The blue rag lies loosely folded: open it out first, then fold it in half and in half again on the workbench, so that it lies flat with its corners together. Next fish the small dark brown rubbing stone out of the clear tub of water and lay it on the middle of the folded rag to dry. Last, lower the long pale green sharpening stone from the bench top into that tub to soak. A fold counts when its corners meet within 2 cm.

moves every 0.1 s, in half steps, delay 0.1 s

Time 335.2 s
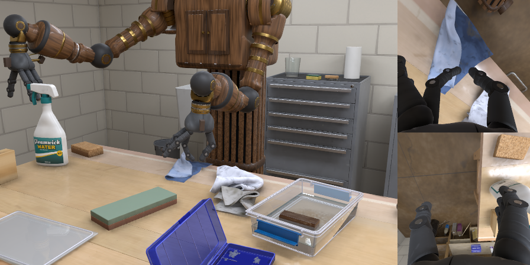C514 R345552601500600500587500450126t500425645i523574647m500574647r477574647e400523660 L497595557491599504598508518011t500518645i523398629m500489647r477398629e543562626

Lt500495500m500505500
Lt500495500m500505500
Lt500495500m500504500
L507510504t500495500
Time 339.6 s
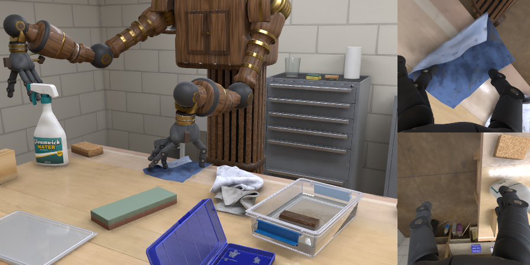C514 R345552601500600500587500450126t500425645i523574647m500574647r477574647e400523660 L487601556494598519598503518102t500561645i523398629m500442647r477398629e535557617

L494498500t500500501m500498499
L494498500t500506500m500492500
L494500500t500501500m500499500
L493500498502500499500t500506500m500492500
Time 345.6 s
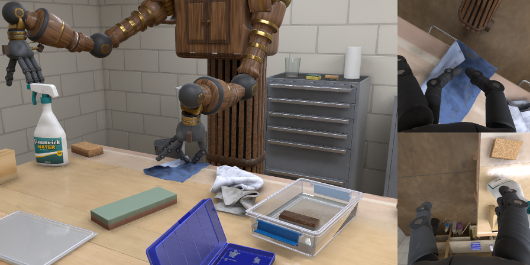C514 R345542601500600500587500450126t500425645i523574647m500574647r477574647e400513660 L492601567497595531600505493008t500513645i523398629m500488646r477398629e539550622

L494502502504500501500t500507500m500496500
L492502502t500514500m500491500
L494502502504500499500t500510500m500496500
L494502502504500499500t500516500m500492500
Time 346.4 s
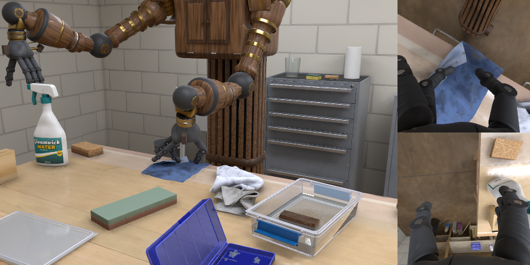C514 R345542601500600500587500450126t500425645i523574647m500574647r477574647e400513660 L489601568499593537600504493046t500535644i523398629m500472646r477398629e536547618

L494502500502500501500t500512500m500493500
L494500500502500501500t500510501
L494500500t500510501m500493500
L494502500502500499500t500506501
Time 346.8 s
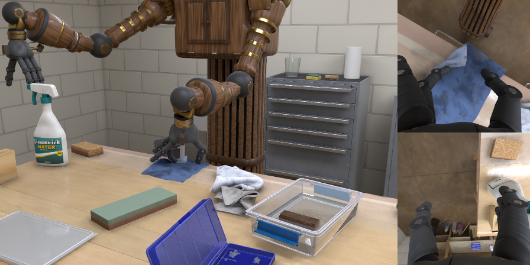C514 R345542601500600500587500450126t500425645i523574647m500574647r477574647e400513660 L487601568499592538600504493063t500545644i523398629m500465646r477398629e535546617

L496502501t500506500m500494500
L496502501502500501500t500504500
L494502502t500506500m500494500
L494502500502500501500t500504501
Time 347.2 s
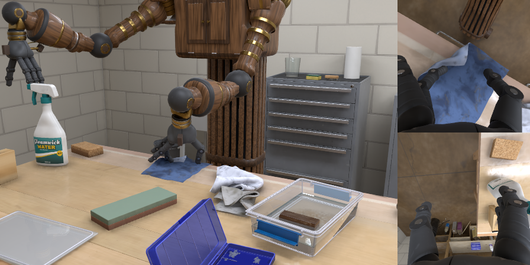C514 R345542601500600500587500450126t500425645i523574647m500574647r477574647e400513660 L486601568499592540600504493072t500550644i523398629m500460646r477398629e534546616

L494502500t500505500m500494500
L496502501502500499500t500503501
L494502502t500504500m500494500
L494502500502500501500t500502500m500496500
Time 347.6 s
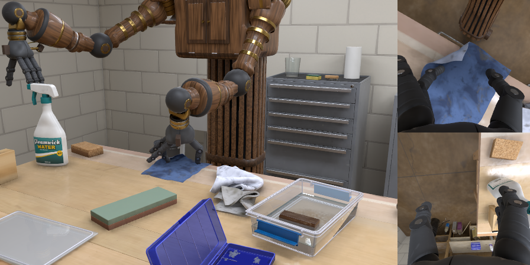C514 R345542601500600500587500450126t500425645i523574647m500574647r477574647e400513660 L485601568500591541600503493083t500554645i523398629m500454646r477398629e533545615

L494500500t500502500m500496500
L494500500502500501500t500502500m500496500
L492500500t500501501m500496500
L492500502t500502501m500495500
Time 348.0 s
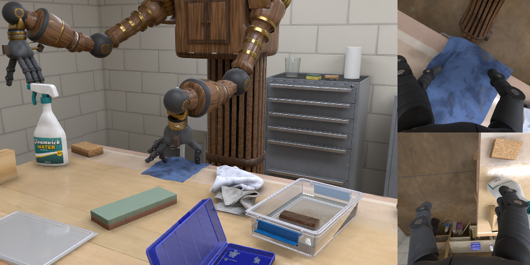C514 R345542601500600500587500450126t500425645i523574647m500574647r477574647e400513660 L483601568500590543600503493093t500559645i523398629m500448647r477398629e532544613

L492500502502500501500
L494500502t500503500m500495500
L494502502t500501500
L494502502502500499500t500504500m500494500
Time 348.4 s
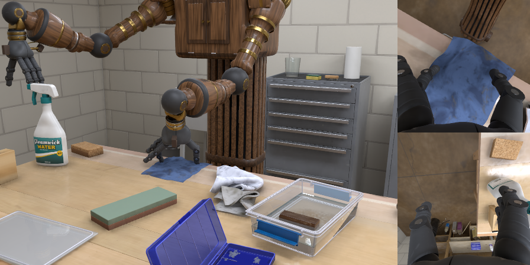C514 R345542601500600500587500450126t500425645i523574647m500574647r477574647e400513660 L482601568500590544600503493102t500563645i523398629m500443647r477398629e531543613

L494500502m500496500
L496500501
L498498501499500504500
L502486499496498514500t500499500
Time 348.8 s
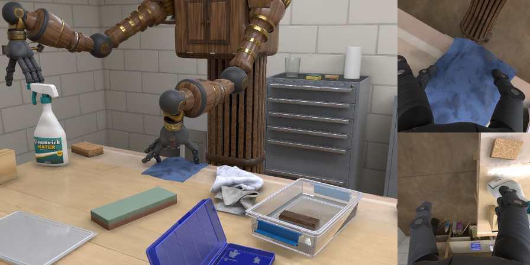C514 R345542601500600500587500450126t500425645i523574647m500574647r477574647e400513660 L481601568501590544600503493109t500566645i523398629m500440647r477398629e530542612

L504470501493494525500t500493501m500504500
L507460502490494530500t500486501m500512500
L505458503487494529500t500487500
L503474503492496517500m500511500
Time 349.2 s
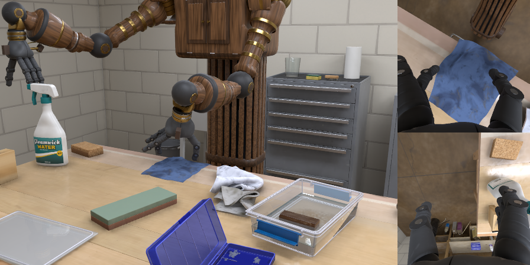C514 R345542601500600500587500450126t500425645i523574647m500574647r477574647e400513660 L481594568480591536597523496089t500556645i523398629m500449647r477398629e538548619

L501492502497498505500t500495500m500512500
Lt500495500m500512500
Lt500494500m500512500
Lt500491500m500505500
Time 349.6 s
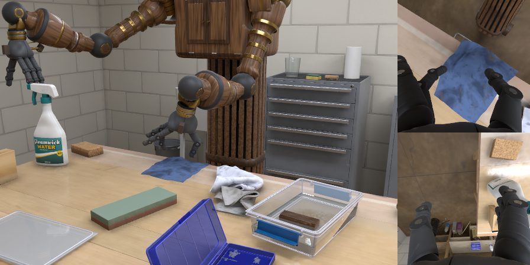C514 R345542601500600500587500450126t500425645i523574647m500574647r477574647e400513660 L481593568478591535597525496070t500550645i523398629m500462647r477398629e539549620

Lt500490500m500505500
Lt500491500
Lt500491500
L500498500t500498499m500505499
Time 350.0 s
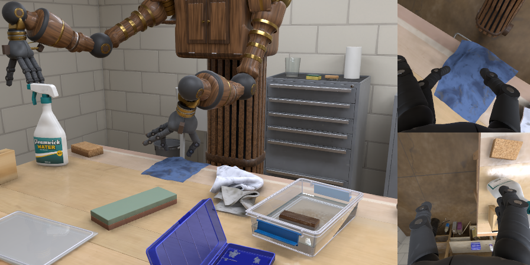C514 R345542601500600500587500450126t500425645i523574647m500574647r477574647e400513660 L481593568478591535597525496056t500540645i523398629m500466647r477398629e539549620

Lt500496499i500502502m500510498r500502502
Lt500496500i500500499m500499500r500500499
L505500503499494502500
L508500506497488503500i500498498m500495501r500498498
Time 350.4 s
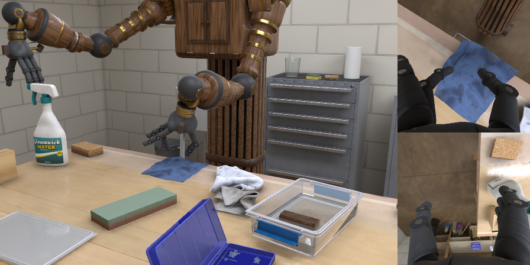C514 R345542601500600500587500450126t500425645i523574647m500574647r477574647e400513660 L481592568478591535597525497048t500536645i523399631m500471646r477399631e539549620

L510502507495484504500i500498498r500498498
L510502507493482504500
L511502509493476506500i500496496
L516504512492468508500i500496496
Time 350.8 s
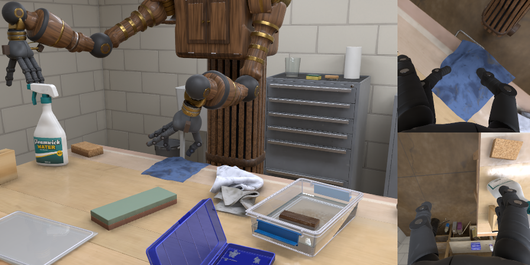C514 R345542601500600500587500450126t500425645i523574647m500574647r477574647e400513660 L483593570471592528596528508050t500535645i523401632m500467647r477401633e542551626

L518504513490464509500
L519504515491464511500r500497498
R501498502 L517504516491464511500
L518506513491464511500r500496496
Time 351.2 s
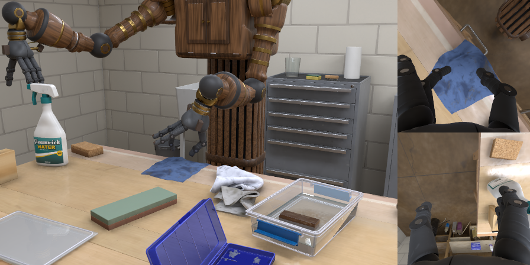C514 R345542601500600500587500450126t500425645i523574647m500574647r477574647e400513660 L487594572458590510587537533050t500535645i523401632m500467647r477400632e552556641

L516506514491464513500
L516504514494464514500r500498498
L516504514496466516500
L518506513498468515500
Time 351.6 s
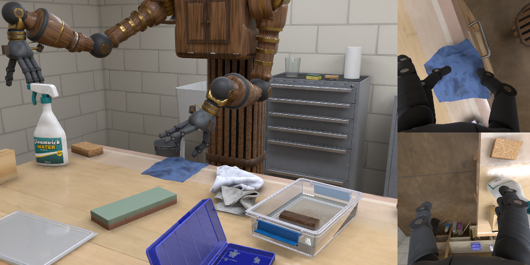C514 R345542601500600500587500450126t500425645i523574647m500574647r477574647e400513660 L490595575448585493571547553050t500535645i523401632m500467647r477397629e560556654

L518506513501468512500
L516504512503468512500
L516504512505468511500
L516506512506470513500
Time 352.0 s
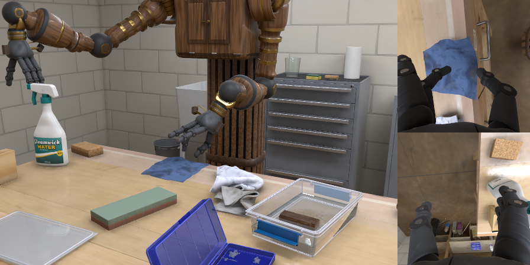C514 R345542601500600500587500450126t500425645i523574647m500574647r477574647e400513660 L493596577444581483554551567050t500535645i523401632m500467647r477397629e564555662

L511522509505480509500
L505540505
L502536501
L500516500500500500500
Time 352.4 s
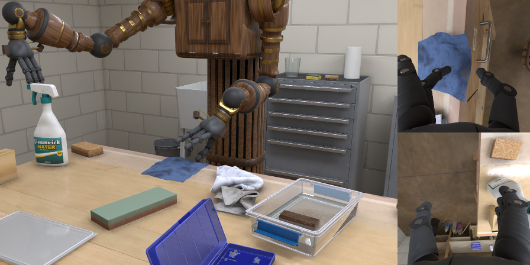C514 R345542601500600500587500450126t500425645i523574647m500574647r477574647e400513660 L495602579442579478543552574050t500535645i523401632m500467647r477397629e568554667

hold
hold
hold
hold
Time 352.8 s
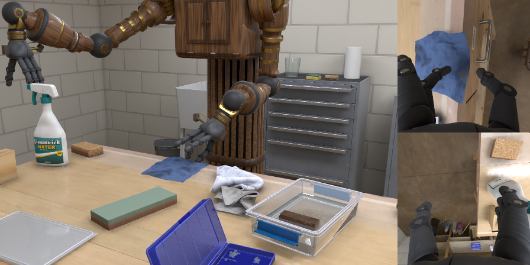C514 R345542601500600500587500450126t500425645i523574647m500574647r477574647e400513660 L495603579442579478543552574050t500535645i523401632m500467647r477397629e569554667

L495508489t500499500i500498498m500501500
L488516479
L485514475
L487506477i500498498
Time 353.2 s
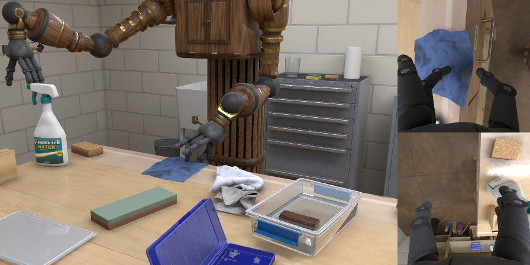C514 R345542601500600500587500450126t500425645i523574647m500574647r477574647e400513660 L493605575442579478543552574049t500534645i523402633m500468647r477397629e567555663

L491502482i500495496
L494498487t500497500m500503500
L499496496t500496499m500505499r500501501
L501496504t500497500m500503500r500500501
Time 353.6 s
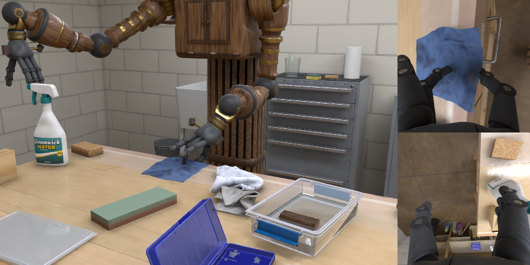C514 R345542601500600500587500450126t500425645i523574647m500574647r477574647e400513660 L492605572442579478543552574046t500533645i523400631m500469647r477397629e566556660

L502496506m500502500
L504496505t500495499i500501500m500507499r500503503
L504496505t500495500i500499499m500505500r500501500
L504496507i500498498m500504500r500499499
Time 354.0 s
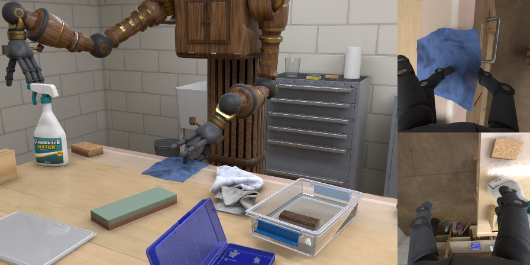C514 R345542601500600500587500450126t500425645i523574647m500574647r477574647e400513660 L492604573442579478543552574035t500528644i523401632m500476646r477400631e566556661

L504496507t500496501m500503501
L504496505t500496500m500504500
L504496505t500495500m500504500
L504496505t500495500m500505500
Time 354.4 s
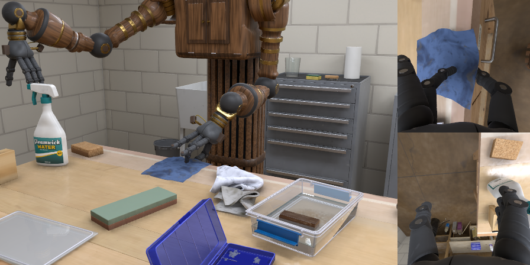C514 R345542601500600500587500450126t500425645i523574647m500574647r477574647e400513660 L493604574442579478543552574028t500525645i523400632m500479646r477400631e567555662

L502496506t500495500m500505500
L502496506t500495500m500505500
L504498505t500495500m500505500
L504498505t500495500m500505500
